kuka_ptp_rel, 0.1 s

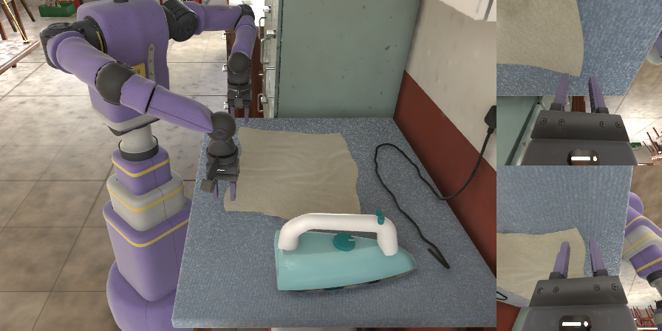R joints 94 7 -119 55 -73 65 -83, 451 -40 39, 0 0 -100, -80 -61 -1, 30. L joints -14 85 -10 140 63 -75 1, 209 247 40, 1 0 -100, -80 -61 0, 30. Torso joints 340. Camera 999 -514 616, -58 59 -57, 71 70 0

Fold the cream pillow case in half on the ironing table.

R: PTP_REL {A1 -1.42, A2 -0.99, A3 0.06, A4 -2.58, A5 -0.02, A6 -0.21, A7 -1.25}
L: PTP_REL {A1 2.35, A2 -3.56, A3 -1.87, A4 -1.68, A5 -1.39, A6 -2.68, A7 -1.93}
